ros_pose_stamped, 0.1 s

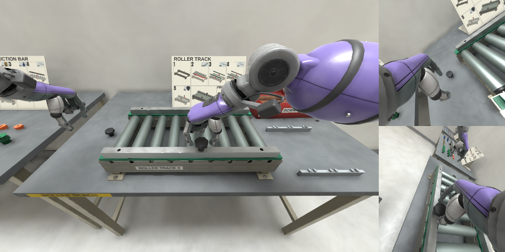R 448 -32 951, 0 0 -100, 26 97 0, 26, tips 5 18 125, 24 73 126, 6 44 70, -10 41 62. L 527 358 967, 0 0 -100, -100 -1 0, 33, tips 15 -13 124, 15 -80 126, 6 -43 74, -10 -40 66. Base. Head 0 39. Camera 202 0 1204, 78 0 -63, 0 -100 0
right_pose: {position: {x: 0.4482, y: -0.0320, z: 0.9512}, orientation: {x: 0.132, y: 0.991, z: 0.001, w: 0.001}}
right_gripper: {position: 0.0258}
right_thumb: {thumb_x: 0.0055, thumb_y: 0.0178, thumb_z: 0.1250}
right_index: {index_x: 0.0242, index_y: 0.0728, index_z: 0.1257}
right_middle: {middle_x: 0.0064, middle_y: 0.0443, middle_z: 0.0695}
right_ring: {ring_x: -0.0098, ring_y: 0.0412, ring_z: 0.0619}
left_pose: {position: {x: 0.5272, y: 0.3579, z: 0.9666}, orientation: {x: 0.710, y: -0.704, z: 0.001, w: 0.002}}
left_gripper: {position: 0.0335}
left_thumb: {thumb_x: 0.0152, thumb_y: -0.0133, thumb_z: 0.1242}
left_index: {index_x: 0.0152, index_y: -0.0802, index_z: 0.1257}
left_middle: {middle_x: 0.0062, middle_y: -0.0434, middle_z: 0.0741}
left_ring: {ring_x: -0.0100, ring_y: -0.0399, ring_z: 0.0656}
base: {forward: 0.0000, left: 0.0000, turn_left: 0.000}
head: {pan: 0.001, tilt: 0.678}

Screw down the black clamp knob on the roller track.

right_pose: {position: {x: 0.4483, y: -0.0321, z: 0.9512}, orientation: {x: 0.132, y: 0.991, z: 0.001, w: 0.001}}
right_gripper: {position: 0.0136}
right_thumb: {thumb_x: -0.0040, thumb_y: 0.0275, thumb_z: 0.1245}
right_index: {index_x: 0.0337, index_y: 0.0640, index_z: 0.1251}
right_middle: {middle_x: 0.0064, middle_y: 0.0443, middle_z: 0.0687}
right_ring: {ring_x: -0.0098, ring_y: 0.0412, ring_z: 0.0616}
left_pose: {position: {x: 0.5271, y: 0.3579, z: 0.9667}, orientation: {x: 0.710, y: -0.704, z: 0.001, w: 0.002}}
left_gripper: {position: 0.0337}
left_thumb: {thumb_x: 0.0155, thumb_y: -0.0128, thumb_z: 0.1242}
left_index: {index_x: 0.0152, index_y: -0.0804, index_z: 0.1257}
left_middle: {middle_x: 0.0058, middle_y: -0.0441, middle_z: 0.0734}
left_ring: {ring_x: -0.0100, ring_y: -0.0399, ring_z: 0.0655}
base: {forward: 0.0001, left: -0.0001, turn_left: 0.000}
